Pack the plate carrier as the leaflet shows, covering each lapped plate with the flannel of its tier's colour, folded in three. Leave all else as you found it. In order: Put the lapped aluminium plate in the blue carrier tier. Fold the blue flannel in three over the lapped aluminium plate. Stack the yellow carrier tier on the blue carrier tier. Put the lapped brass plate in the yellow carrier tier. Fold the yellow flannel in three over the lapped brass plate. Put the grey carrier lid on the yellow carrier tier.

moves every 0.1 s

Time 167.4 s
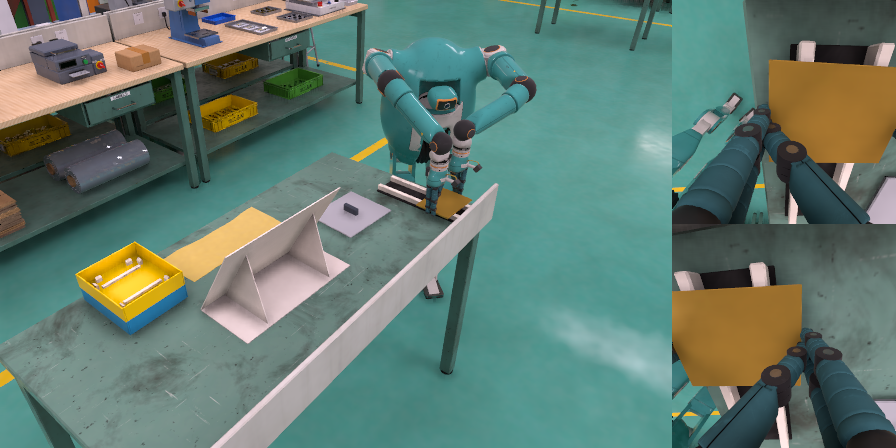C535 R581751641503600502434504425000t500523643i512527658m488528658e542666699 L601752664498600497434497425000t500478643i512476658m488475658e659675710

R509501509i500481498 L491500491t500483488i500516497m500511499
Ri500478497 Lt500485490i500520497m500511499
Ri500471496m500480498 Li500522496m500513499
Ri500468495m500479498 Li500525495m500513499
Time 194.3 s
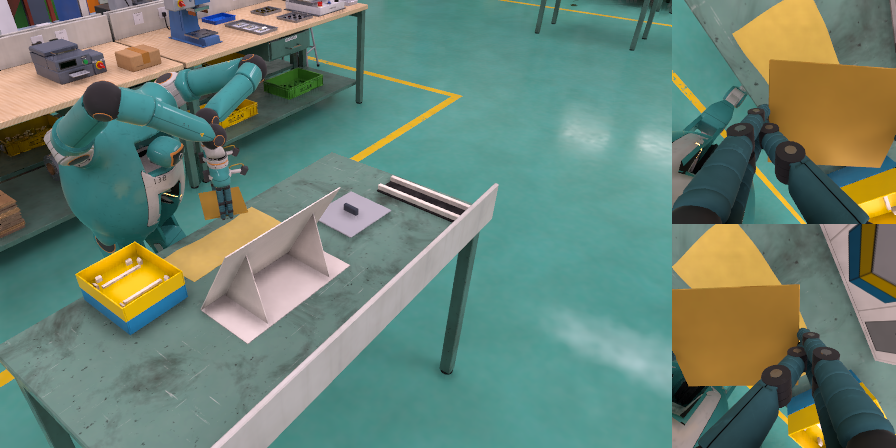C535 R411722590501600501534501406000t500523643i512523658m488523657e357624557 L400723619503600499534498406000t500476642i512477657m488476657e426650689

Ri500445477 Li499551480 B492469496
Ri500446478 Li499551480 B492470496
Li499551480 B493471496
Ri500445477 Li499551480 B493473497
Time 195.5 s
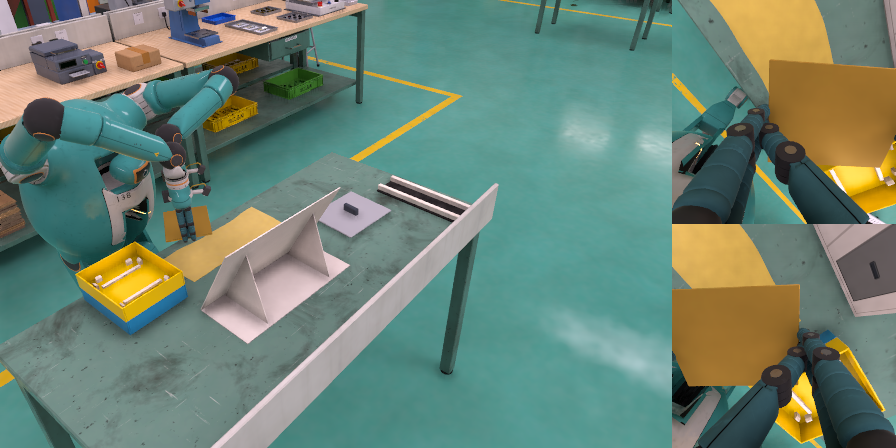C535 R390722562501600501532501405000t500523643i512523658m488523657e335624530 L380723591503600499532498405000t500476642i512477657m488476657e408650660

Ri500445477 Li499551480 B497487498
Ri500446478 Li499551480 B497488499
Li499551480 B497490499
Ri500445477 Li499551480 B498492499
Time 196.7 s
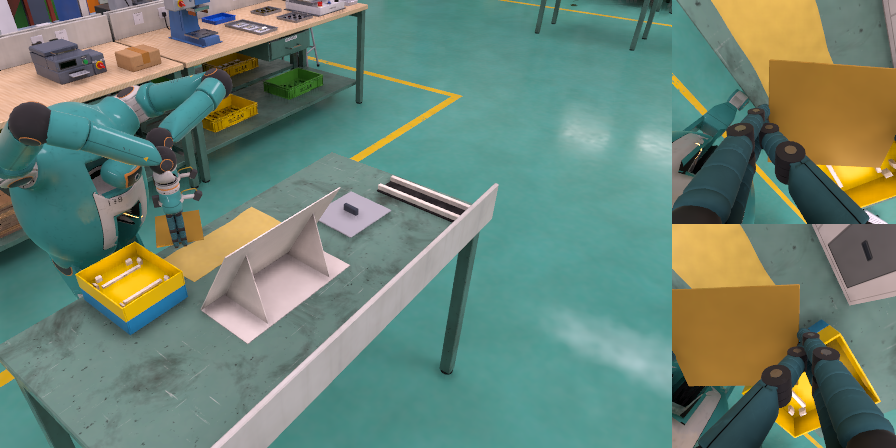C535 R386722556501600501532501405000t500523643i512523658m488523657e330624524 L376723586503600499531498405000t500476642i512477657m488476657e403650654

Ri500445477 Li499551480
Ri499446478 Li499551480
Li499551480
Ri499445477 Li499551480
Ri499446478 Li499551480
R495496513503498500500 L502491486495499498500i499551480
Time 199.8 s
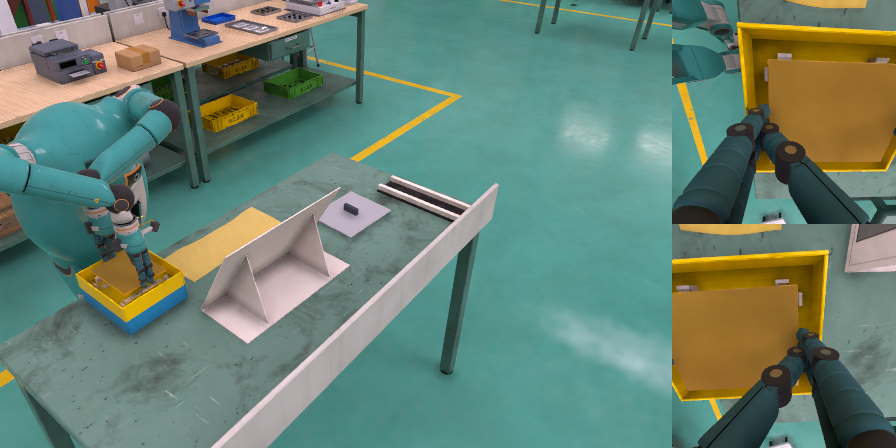C535 R367732523502600500579499438000t500523643i512522657m488522657e306637498 L342733542504600498578496437000t500476642i512477657m488477657e374656607

R489517507e504510496 L515508492i499551480
R490513508502499503500e502511495 L515506493i499551480
R490508508 L515502493i499551480
Li499551480
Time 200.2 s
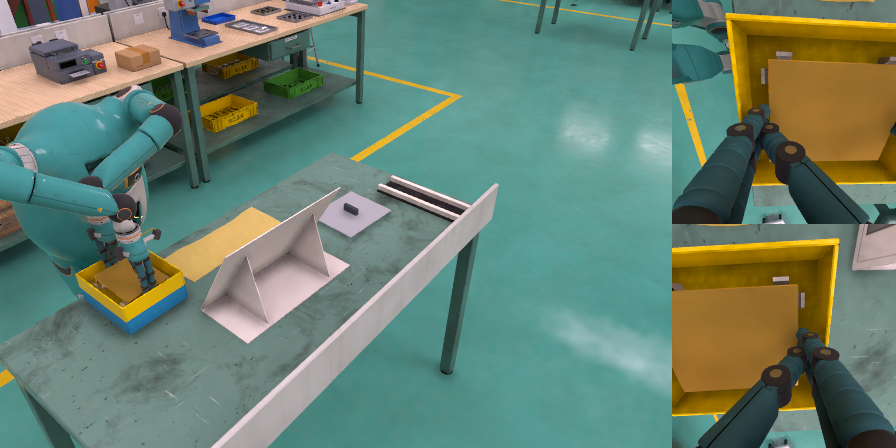C535 R367737523502600500579498439000t500523643i512522657m488522657e308640496 L342737542504600498578496437000t500476642i512477657m488477657e374659607

R489502508 Li499551480
Rt500513491 Li499551480
Li499551480
Li499551480
Rm499449479 Li499551480
R489504508m499449479 L514498492i499551480
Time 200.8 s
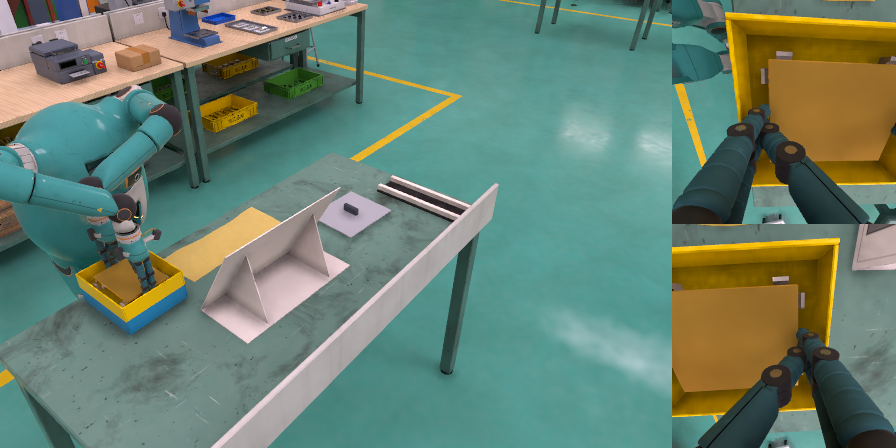C535 R367738523502600500579498439000t500523643i512522657m488522657e308640496 L342737542504600498578496437000t500476642i512477657m488477657e374659607

R489507508m499449479 L514501493i499551480
R490509507i499447478m499449479 L514503493i499551480
R490508507i499447478m499449479 L514503493i499551480
R490508507i499447478m499449479 L514503492i499550480
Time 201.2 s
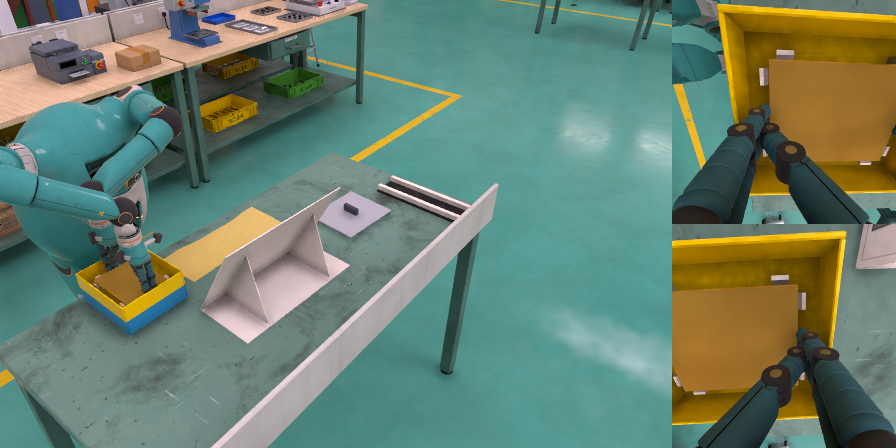C535 R367741523502600500579498439000t500523643i512522657m488522657e309642496 L342741542504600498578496437000t500476642i512478657m488478657e374661606

R489507508i499447478m499449479 L514502493i499550480
R489505508i499447478m499449479 L514499493i499550480
Ri499447478m499449479 Li499550480
Ri499447478m499449479 Li499550480
Ri499447478m499449479 Li499550480
Ri499447478m499449479 Li499550480m499551479
Ri499447478m499449479 Li499550480m499551479
R490503507i499447478m499449479 L514497493i499550480m499551479
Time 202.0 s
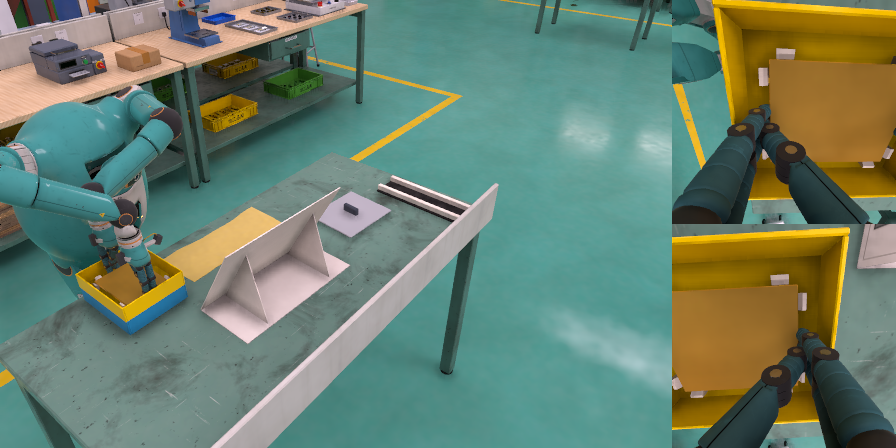C535 R367741523502600500579498439000t500523643i512522657m488522657e309642496 L342742542504600498578496437000t500476642i512478657m488478657e374662606

R493503505501500502500i499447478m499449479 L510497496499499498500i499550480m499551479
R497503501499500500500i499447478m499449479 L506498499500499500500i499550480m499551479
R499503500499500500500t500513491i499448478 L504498500500499501500t500484489i499549480m499550479
R500502499499500500500i499452479m499453480 L503498500500499500500i499547480m499547480
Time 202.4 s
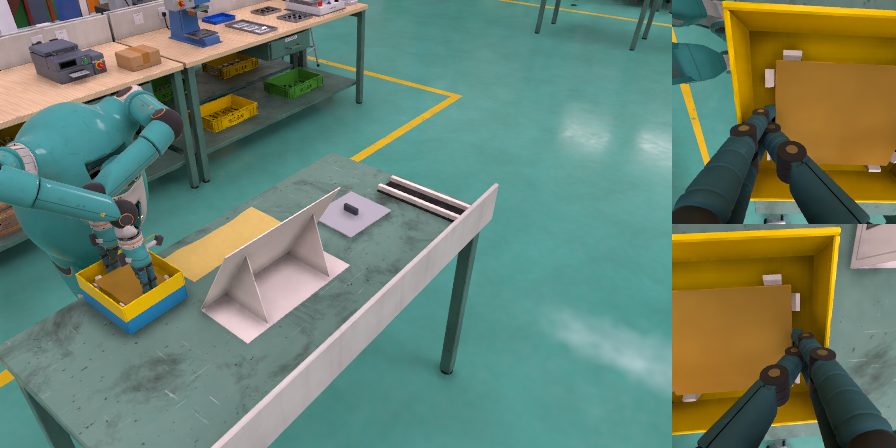C535 R369742522505600498579495438000t500519644i512514656m488514656e310642496 L341742544501600500578500438000t500479643i512484656m488484656e375663607

R499502500i500482495m500484496 Lt500484489i499546480m499546480
R497499502i500493498m500494499 L504495498t500483488i499537486m500533488
R496490502i500496499m500497500 L505486498t500484489i500516496m500516496
R498478500t500515490i500493499m500496499 L503475499t500482488i500506499m500507499
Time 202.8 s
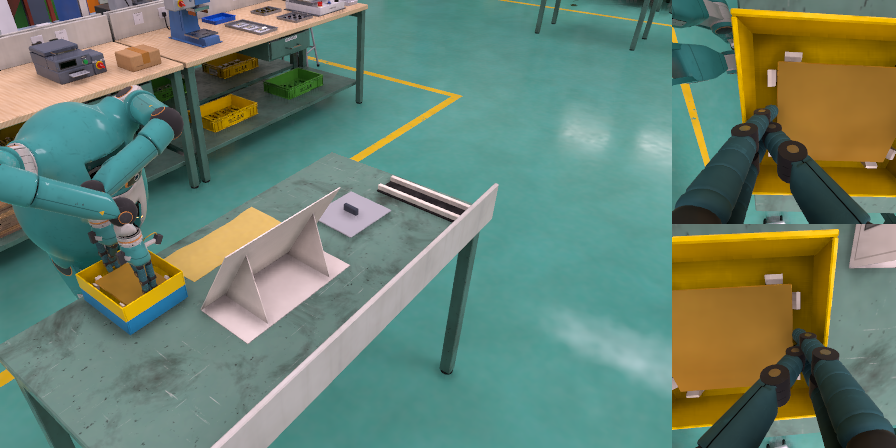C535 R368739522504600498579495438000t500522643i512518657m488519657e309642496 L342739543502600500578498438000t500479643i512484656m488484656e375662607

R505466496m500494499e488486502 L496464504t500483489i500504499m500504499
R512460492500500500500m500494499e491485504 L486460512500500500500t500483488i500508499m500505499
R518462486m500494499e497490504 L480464517m500506499
R522470482i500490498e503495504 L477472520t500486490
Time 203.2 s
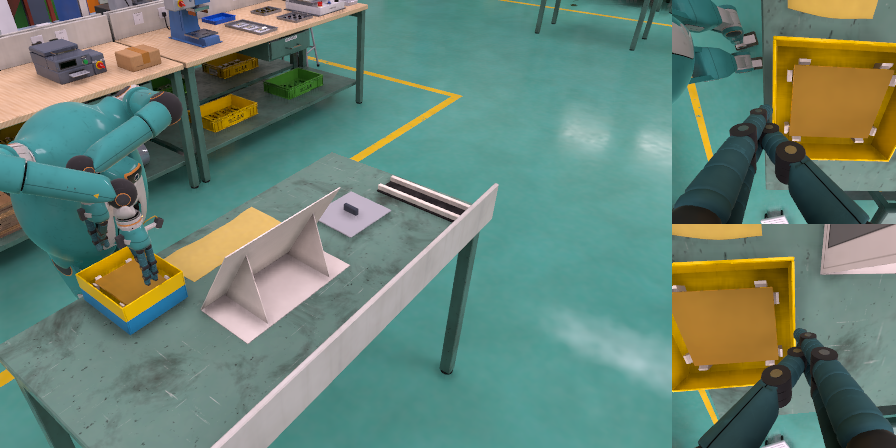C535 R374724518504600498579495438000t500523643i512519657m488520657e305637497 L335723549502600499579498438000t500476642i512479657m488479657e375651610

R522478482 L479480517
R517484487 L484485511
R509493493 L490492506
hold
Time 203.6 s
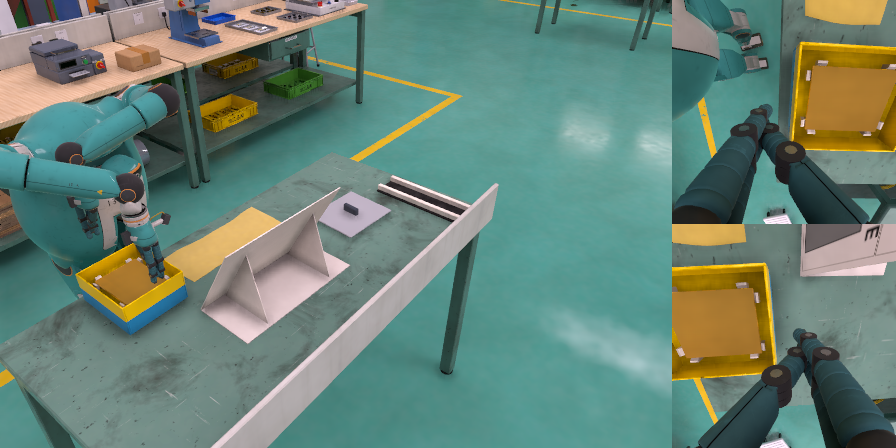C535 R380718513504600498579495439000t500523643i512519657m488520657e308636499 L329718553502600500579498438000t500476642i512478658m488479657e374646611

hold
hold
Lt500493496i500507499m500502500
Lt500522510i500482500m500479500
Lt500556514i500448490m500446490
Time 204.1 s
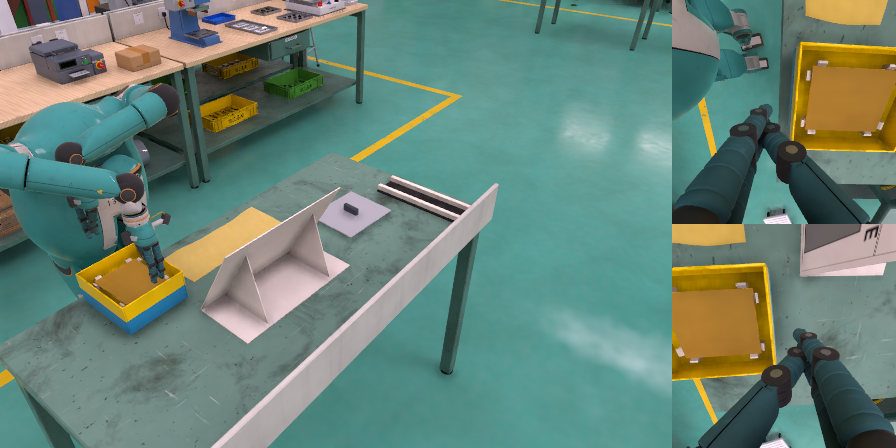C535 R380718513504600498579495439000t500523643i512519657m488520657e308636499 L330718553502600500579498438000t500478643i512477658m488476657e374646611

Lt500589506i500430478m500428477
Lt500601481i500438474m500439473
Lt500576470i500463479
Lt500543475i500481486m500483487
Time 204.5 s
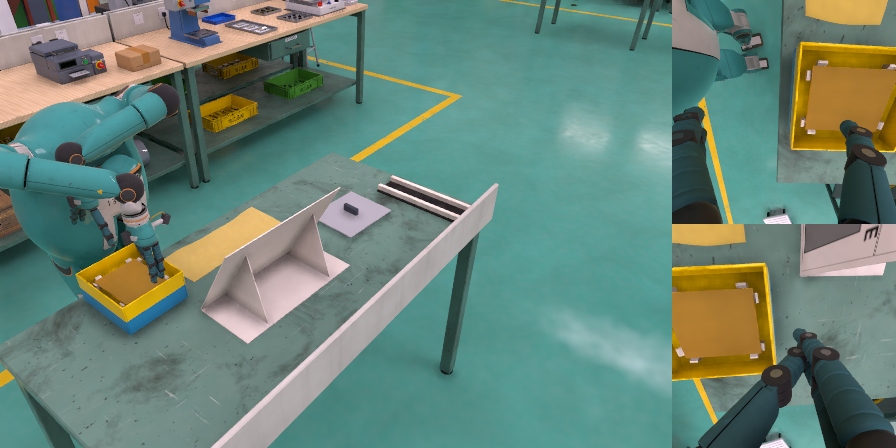C535 R380718513504600498579495439000t500523643i512519657m488520657e308636499 L330718553502600500579498438126t500584640i512406636m488405635e374646611

Lt500518486
hold
Rt500506496i500496499m500499500 Li500498498
Rt500477510i500521500m500523500 Lt500501499
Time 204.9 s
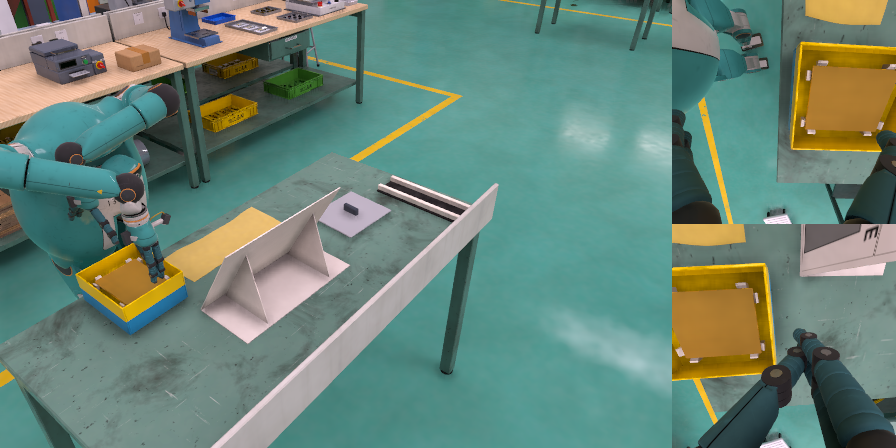C535 R380718513504600498579495439000t500522643i512519657m488520657e308636499 L330718553502600500579498438126t500601626i512398629m488398629e374646611

Rt500442513i500555491m500555490
Rt500409505i500574480m500573478
Rt500397478i500563475m500562473
Rt500429473i500536479
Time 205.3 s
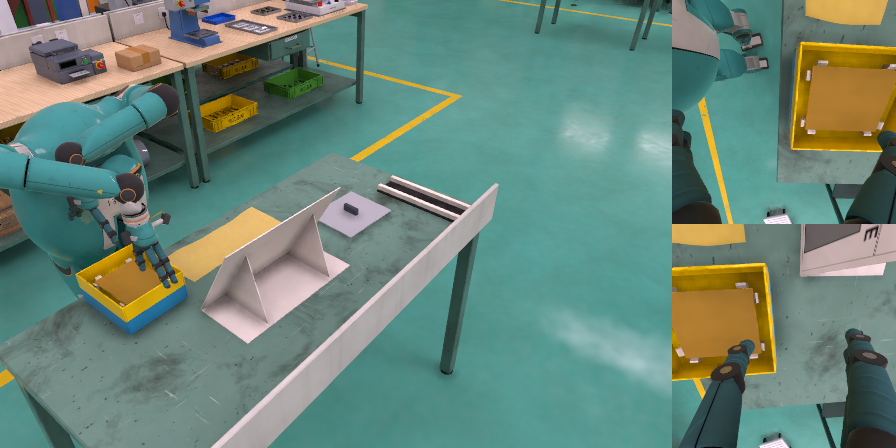C535 R380718513504600498579495439126t500439651i512584643m488585642e308636499 L330718553502600500579498438126t500602626i512398629m488398629e374646611

Rt500463478i500518485m500517486
Rt500484487i500509492
Rm500503497
hold
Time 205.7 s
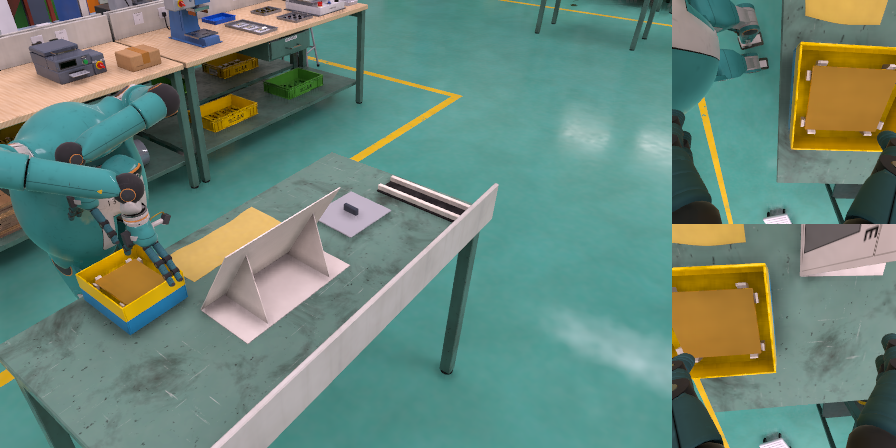C535 R380718513504600498579495439126t500399627i512601629m488601629e308636499 L330718553502600500579498438126t500602626i512398629m488398629e374646611

B500501496
B502505485
Rt500500499 B505511469
R501499501 B507516453
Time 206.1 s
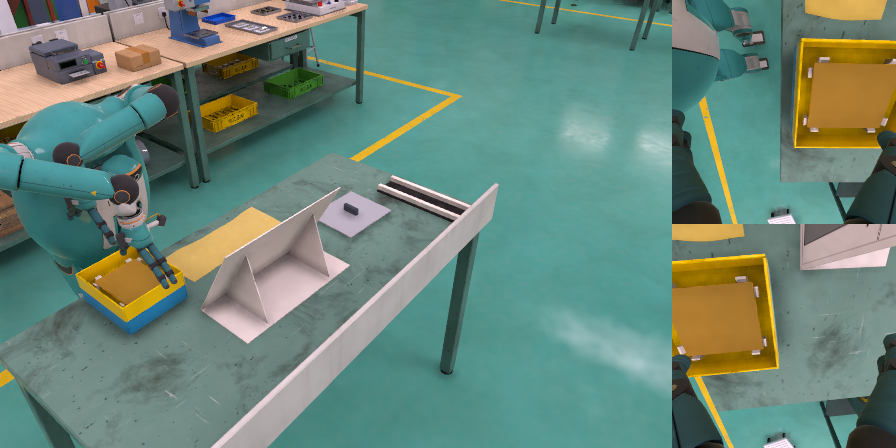C535 R376718511504600498576495435126t500398626i512602629m488602629e304636500 L328718553502600500576498435126t500602626i512398629m488398629e375646609

B508520441
B510523433
B511524430
B510523432
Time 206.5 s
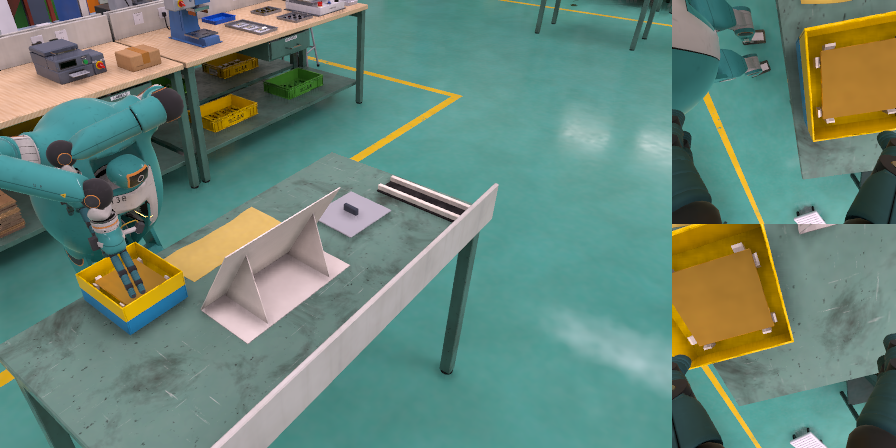C535 R362718505504600497562495422126t500399626i512602629m488602629e289636508 L322718556502600499562498421126t500602626i512398629m488398629e379646602

B509520438
B507517447
B505513461
B503508477
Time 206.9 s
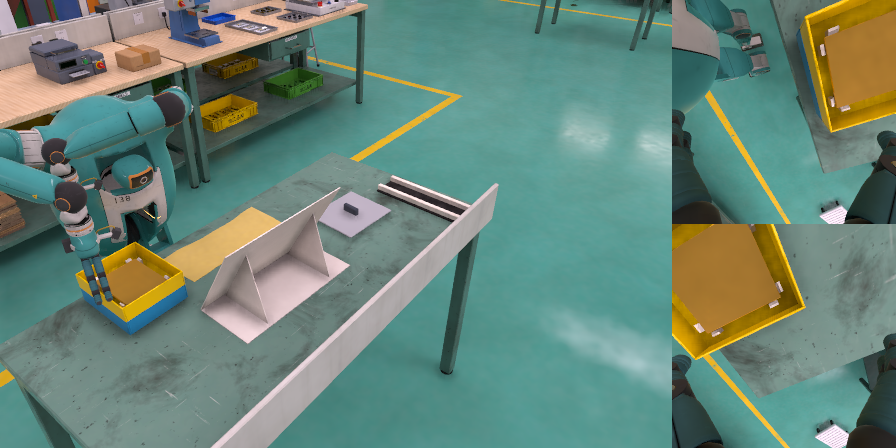C535 R349718502503600496549495413126t500399626i512602629m488602629e277636516 L318718558502600499548498413126t500602626i512398629m488398629e381646595

hold
hold
hold
hold
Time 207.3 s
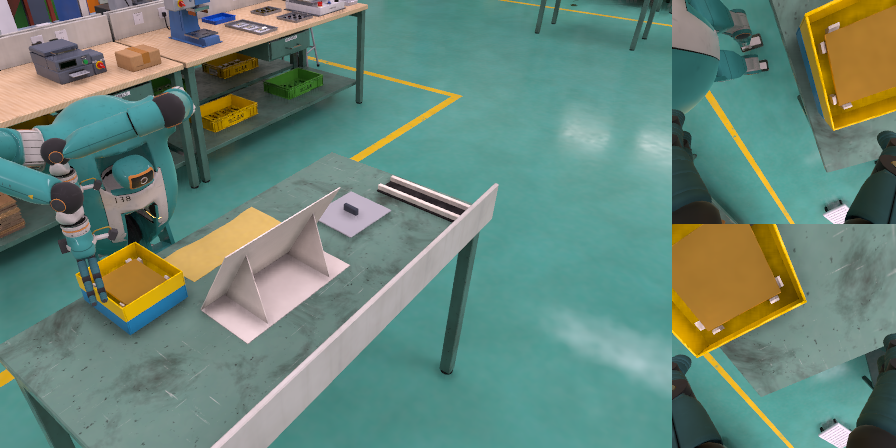C535 R348718502503600496548495412126t500399626i512602629m488602629e276636517 L318718558502600499547498412126t500602626i512398629m488398629e381646594

hold
R497499502500495500500t500502503i500497502m500497502 L512499506500503500500t500497502i500503502m500503501
R493500504500490500500t500511510i500488508m500488508 L525500511500506500500t500489509i500512507m500512507
R491501508500486500500t500512510i500487508m500487508 L536501514500509500500t500488510i500513508m500512507
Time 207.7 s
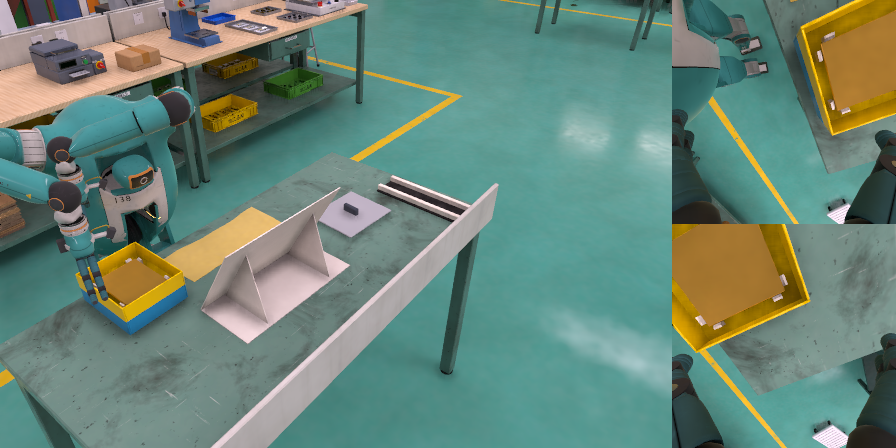C535 R346718503503600496554495416126t500401629i512598631m488598631e274636517 L323718561502600499544498410126t500598629i512402632m488402632e387645596

R490502511500483500500t500513510i500488508m500488508 L542502515500510500500t500489509i500513508m500513508
R489502514500481500500t500513509i500490506m500490506 L543502513500511500500t500490508i500511508m500511508
R489502517500481501500t500511508i500487509m500487509 L541503511501511500500t500490508i500512508m500512508
R490503520500482501500t500512507i500487508m500487508 L540503509501511500500t500489507i500511507m500511507
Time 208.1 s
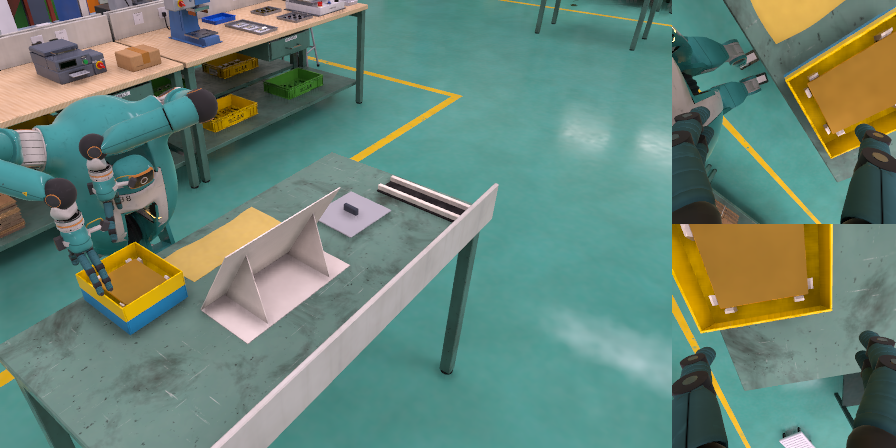C535 R342719508504600497574495433126t500417641i512584641m488584641e269637517 L341719566501600498529498404126t500585640i512417641m488417641e404646603

R491503522500482500500t500511504i500488506m500488506e493499502 L541503506501511500500t500487505i500513505m500513505
R493503524500482500500t500510502i500486503m500486503e494496503 L540502503501511499500t500488503i500512503m500512503
R494503527501482501500i500488501m500488501 L539502501501511499500i500510502m500510502
R496503528501482501500t500502500i500488500m500488500 L536502500500511500500t500498501i500513501m500513501
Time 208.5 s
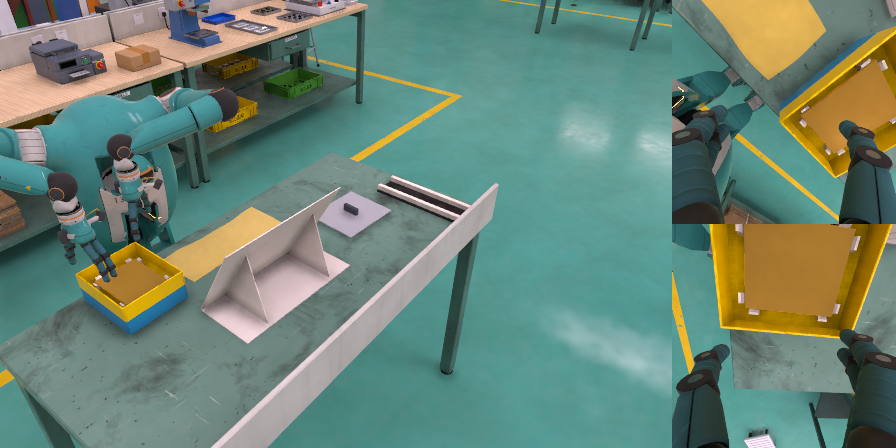C535 R339720519504600498589496455120t500430645i512567647m488567647e266636518 L358720568501600499512499401122t500570645i512432647m488432646e417649612

R498503529500482500500t500502500i500489500m500489500 L534503499500511500500t500499500i500512500m500512500
R500503530500482500500t500507500i500489500m500489500 L531503498500510500500t500494500i500511500m500511500
R503503531500482501500t500510500i500489500m500488500 L529503496501510500500t500490500i500511500m500511500
R506503532500481501500t500511500i500489500m500489500 L527503495501511500500t500489500i500511500m500512500
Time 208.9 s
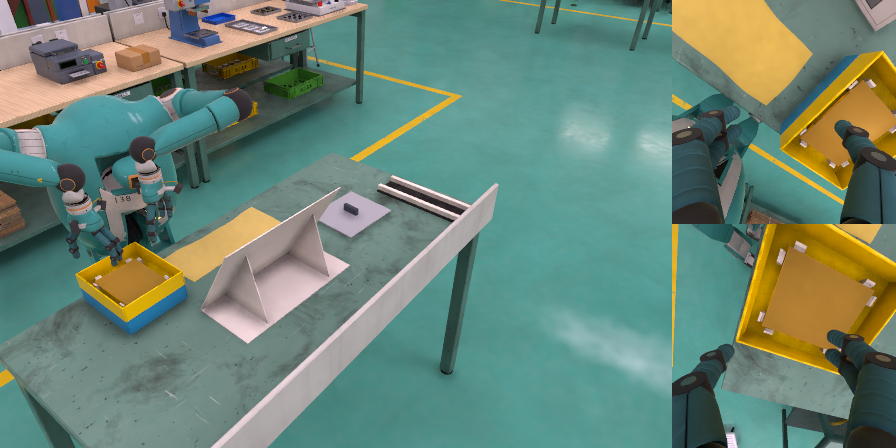C535 R339722532504600499598496481100t500437646i512553647m488553647e268636518 L371721567500600499496499400102t500565646i512446647m488445647e424652619

R508502532501481501500t500510500i500489500m500488500 L526503494500511499500t500490500i500511500m500512500
R509502533501482500500t500509500i500489500m500488500e523493503 L523503494500511499500t500491500i500511500m500512500
R511502534500482500500t500509500i500489500m500488500e527492504 L521503494500511500500t500491500i500511500m500512500
R513502534500482500500t500509500i500488500m500488500 L518502494500511500500t500491500i500512500m500512500
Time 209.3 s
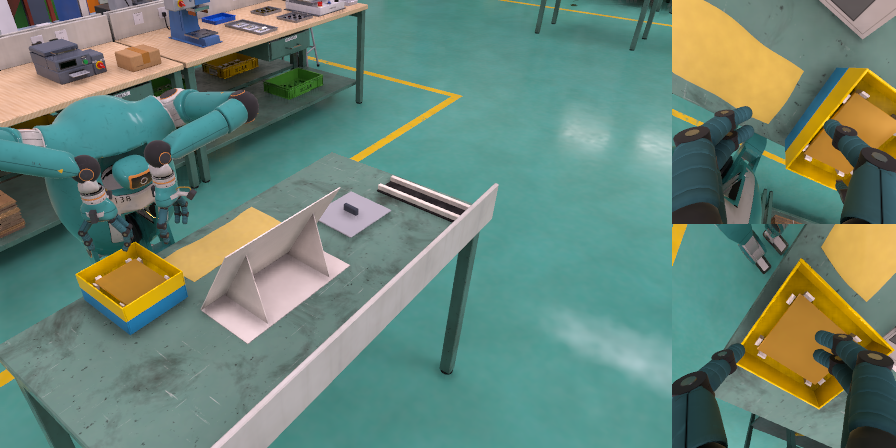C535 R342723546503600500600497508074t500448646i512540647m488539647e278633519 L382723565500600500480500402076t500553646i512459647m488460647e428655622

R516502534500482500500t500510500i500494500m500495500 L517501494500511500500t500490500i500510500m500505500
R517502532500482500500t500510500i500495500m500495500 L514502494500511500500t500490500i500505500m500505500
R519502531500482501500t500510500i500496500 L513503495500511500500t500490500i500504500m500504500
R521503530500482501500t500511500e537499509 L511503497500510500500t500489500
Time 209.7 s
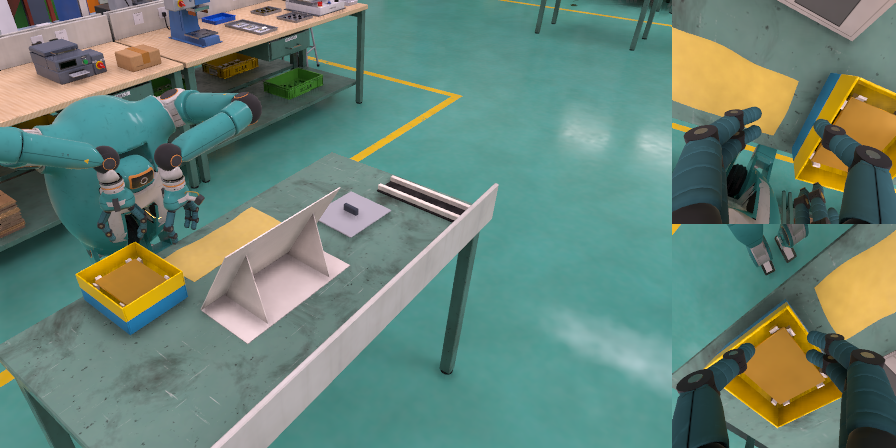C535 R350723560502600500594498535055t500460646i512533647m488532647e293632521 L388723562500600500464500407056t500541646i512468647m488467647e430657624

R523503529501481500500t500507499i500493499m500493499e537500512 L510503498500510499500t500497499i500504499m500503499
R525502528501482500500t500502500i500499500m500499500 L508503499500511499500t500488497i500511497m500511497
R526502528500482500500t500506499i500496499m500496499 L507503501501511500500t500497500i500502500m500502500
R527503527500482500500t500502500i500502500m500502500 L506503502501511500500t500488498i500506499m500507499
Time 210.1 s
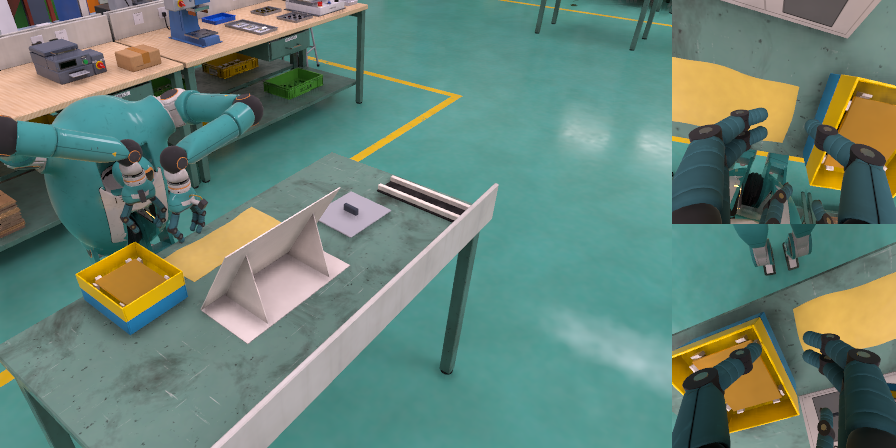C535 R360724572502600501581498559045t500467645i512529647m488529646e310633527 L392725562501600501450501414039t500531644i512475645m488475645e431659624

R527506524500482500500 L505505503500511500500t500501501i500494501m500495501
R524516519500484500500e531512513 L503515504500509500500
R520525515500487499500 L502525503500508500500
R511529508500493499500 L502530502
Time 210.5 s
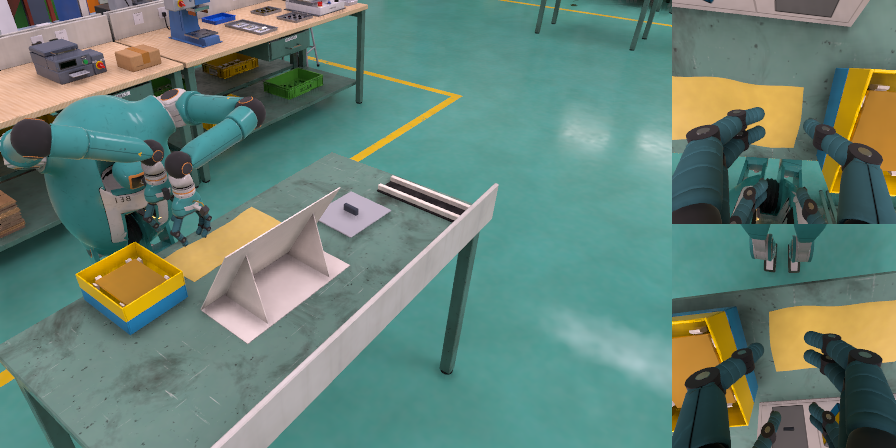C535 R370731581501600501565499576044t500469645i512530646m488530646e323639532 L393731563501600501438501422043t500531645i512470646m488471646e432662625

R503526502 L501527501
R499516499 L500517500
hold
hold
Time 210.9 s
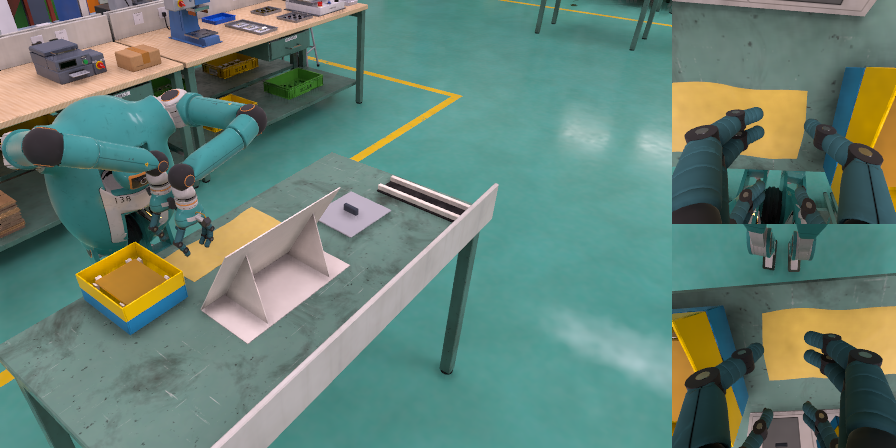C535 R371738581502600501563498577044t500469645i512530646m488530646e327643533 L394738563501600501437501422044t500531645i512470646m488470646e432667625

hold
hold
R500500500 L500500500
R500503500 L500502501
R499516500 L499515501500501500500
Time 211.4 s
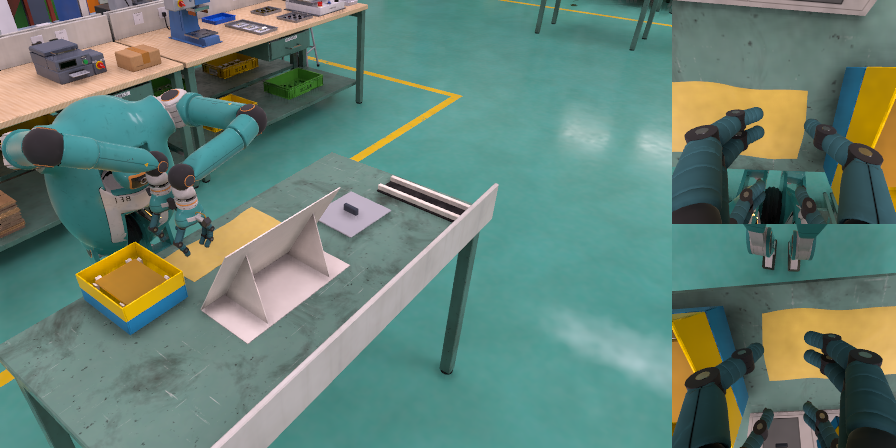C535 R371739581502600501563498577044t500469645i512530646m488530646e327643532 L394739564501600501437501422045t500531645i512469646m488470646e432667625

R499531500e510516502 L498529501e499513496
R499539500e514521502 L496537501
R500538500e513523502 L495536499
R499532500e510521502 L496532500
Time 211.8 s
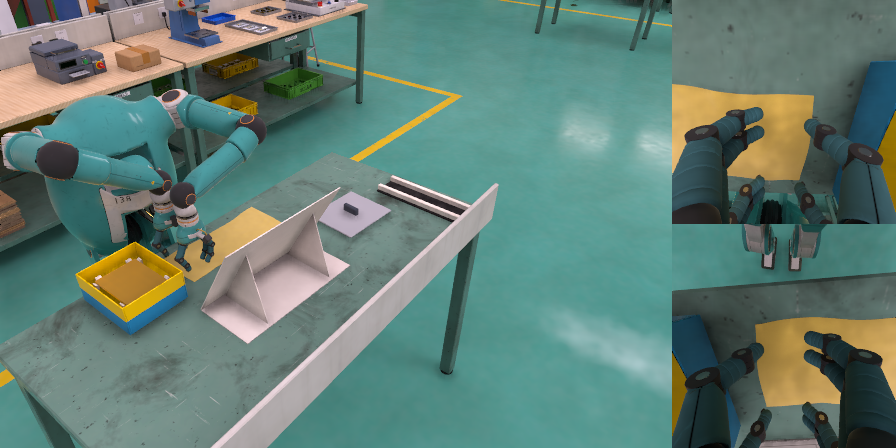C535 R371755581501600501563498577044t500469645i512530646m488530646e332652533 L392755564501600501437501423045t500531645i512469646m488470646e432674623

R500522499 L499521499
R500512500 L500512499
hold
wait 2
R499502500 L501501500
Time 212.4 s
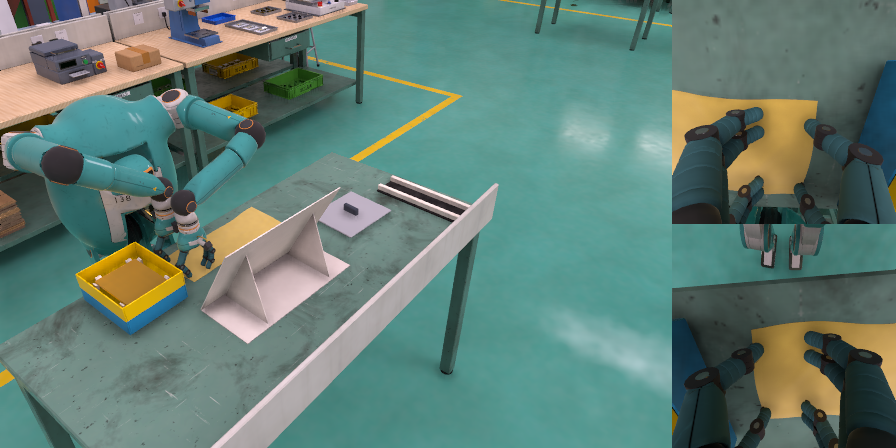C535 R371759581502600501563499577044t500469645i512530646m488530646e334656534 L392759563501600501436501423045t500531645i512469646m488470646e431678622

hold
R499503500t500499501
L500501499
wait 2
Rt500503500i500496500m500496500 L501501500t500497500i500504500m500503500
Rt500505500i500495500 Lt500496500m500504500
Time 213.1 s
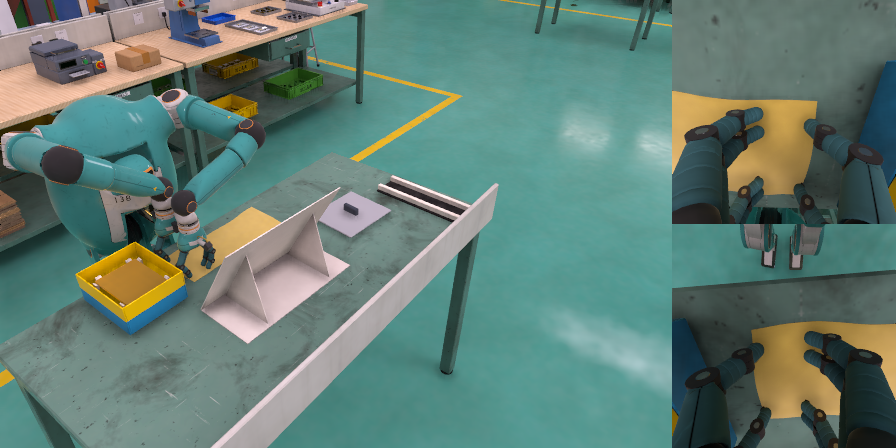C535 R371759581501600500563499577043t500469645i512530646m488529646e334656534 L392759563500600501436501423044t500531645i512470646m488471646e431678622

Rm500495500 Li500504500
Rt500504500i500495500m500495500 Lt500496500i500504500m500504500
Rt500504500i500495500 Lt500496500i500504500m500504500
Rt500504500m500496500 Lt500496500i500504500m500504500
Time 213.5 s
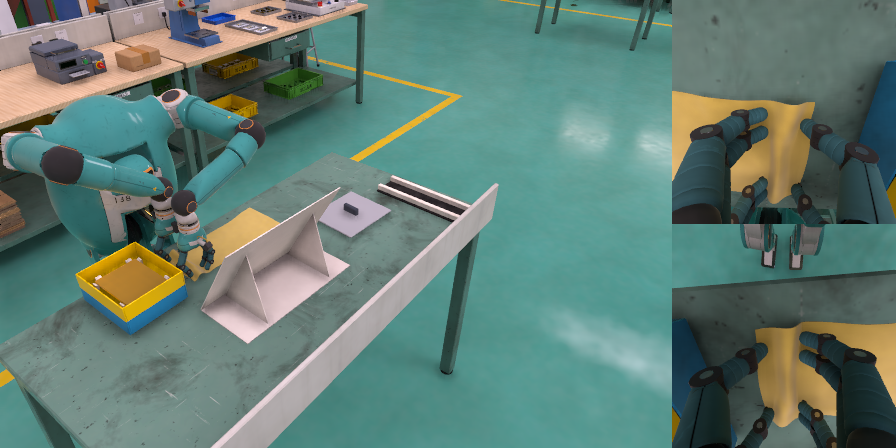C535 R371759581501600500563499577033t500474645i512524646m488524646e334656534 L392759563500600501436501423034t500526645i512475646m488475646e431678622

Ri500496500m500496500 Lt500496500i500504500m500504500
Rt500503500i500496500m500496500 Lt500496500i500504500m500504500
Rt500503500i500496500m500496500 Lt500496501i500504501m500504501
Rt500503501i500496501m500496501 Lt500497501i500504501m500504501
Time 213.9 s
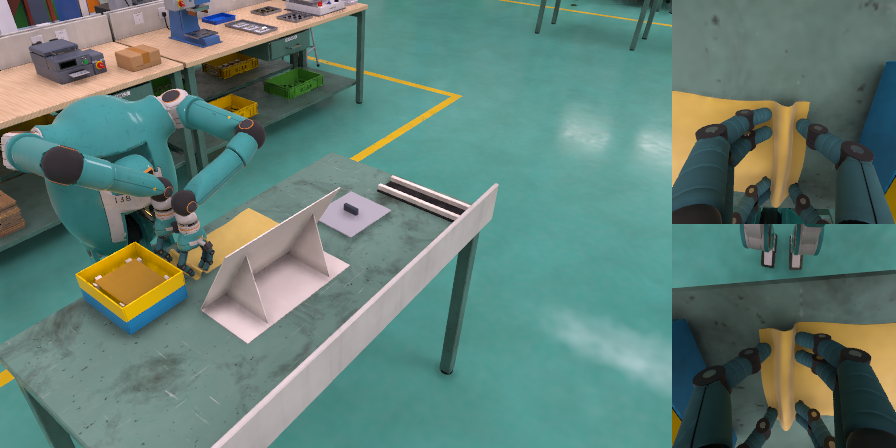C535 R371759581502600500563499577025t500478645i512519646m488519646e334656534 L392759563501600501436501423025t500521645i512479646m488480646e431678622

Rt500503501i500496501m500496501 Lt500496500i500504500m500504500
Rt500503501i500496500m500495500 Lt500495500i500506500m500506500
Rt500504501i500495500m500494500 Lt500495500i500506500m500506500
Rt500504501i500495500m500494500 Lt500496500i500505500m500505500
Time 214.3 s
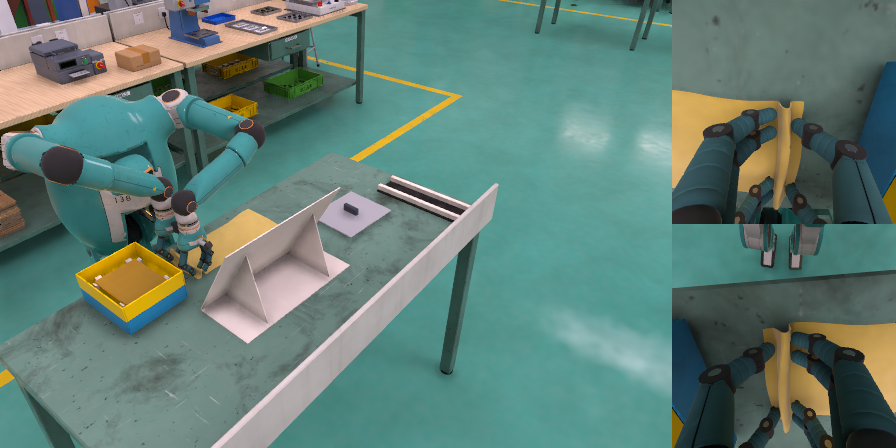C535 R371759581502600501563498577015t500482645i512515646m488514647e333656533 L392759563501600501436501423014t500516645i512485647m488486647e431678622

Rt500504500i500495500m500495500 Lt500496500i500505500m500506500
R500503500t500504500i500495500m500494500 Lt500496500i500505500m500505500
Rt500504500i500495500m500495500 Lt500496501i500505500m500505500
Rt500503501i500496500m500495500 Lt500496501i500505500m500505500
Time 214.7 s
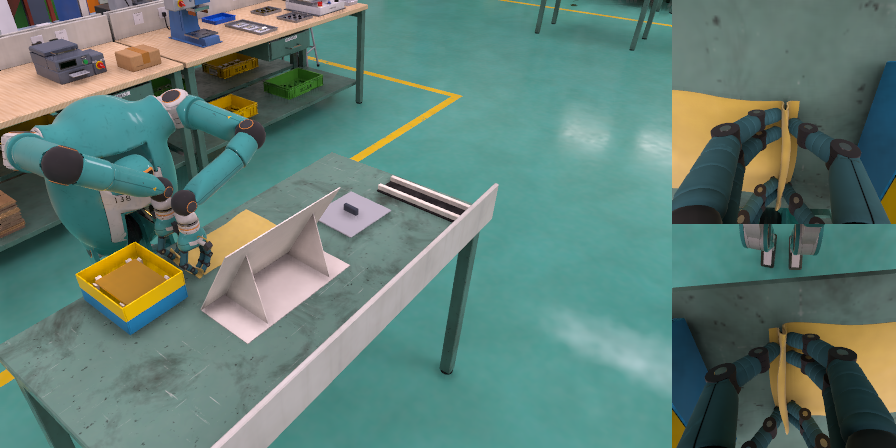C535 R371759581502600501563498577003t500488645i512508646m488507647e333656533 L392759563501600501436501423003t500511645i512491647m488492647e431678622

Rt500503501i500496500m500495500 Lt500496500i500505500m500505500
Rt500503501i500496500m500495500 Lt500495500i500505500m500506500
Rt500502500i500495500m500495500 L500502500t500495500i500506500m500506500
Rt500499500i500495500 Lt500499499i500504499m500504499
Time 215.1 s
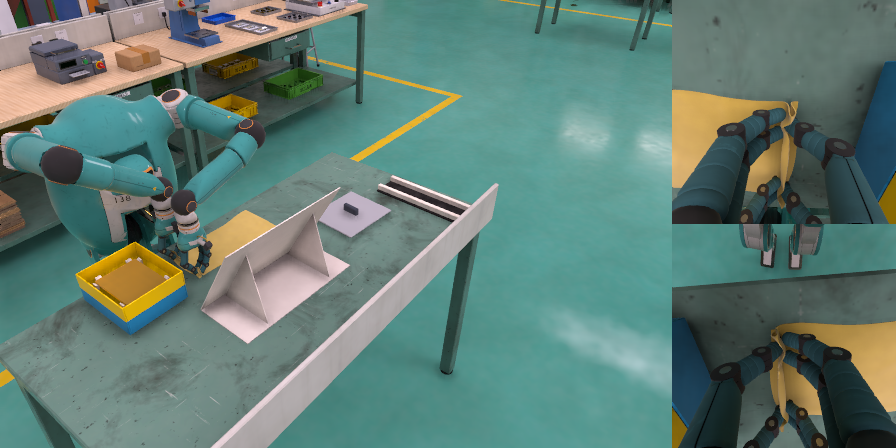C535 R371759581502600501563498577000t500490646i512506647m488504647e333655533 L392759563501600501436501423000t500509647i512494648m488494648e431678622

Rt500502499i500498499m500497499 Lt500493497i500506497m500507497
Rt500508497i500495497m500494497 Lt500487494i500510495m500511495
Rt500513495i500492496m500491495 Lt500483492i500513494m500514493
Rt500515493i500490495m500489494
Rt500514494 Lm500513494
